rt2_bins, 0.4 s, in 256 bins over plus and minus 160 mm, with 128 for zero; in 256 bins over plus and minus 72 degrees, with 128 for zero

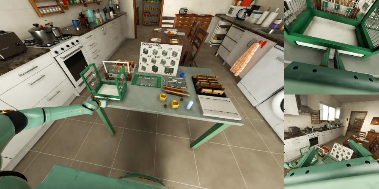R 468 -188 680, 81 59 -7, 58 -75 32, 110. L 581 394 24, 82 0 -57, 0 -100 0, 15. Base. Head 10 47. Camera 138 15 614, 67 12 -73, 17 -98 0

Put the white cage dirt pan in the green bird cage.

0 128 128 128 128 128 128 0 129 127 127 128 129 128 166 128 128 128 128 128
